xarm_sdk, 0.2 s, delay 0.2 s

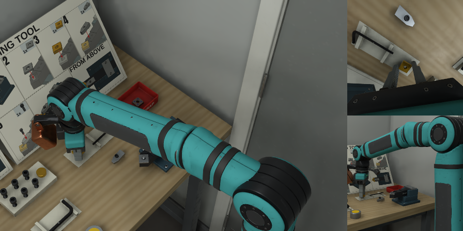R 644 -60 26, 0 0 -100, -62 78 0, 35. Camera 47 561 1351, 27 -52 -81, -86 -51 5
arm.set_servo_cartesian([643.8, -60.4, 25.6, 179.9, -0.2, -141.6])
arm.set_gripper_position(268)

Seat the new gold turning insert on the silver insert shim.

arm.set_servo_cartesian([633.5, -63.5, 59.0, 179.9, -0.3, -137.6])
arm.set_gripper_position(192)
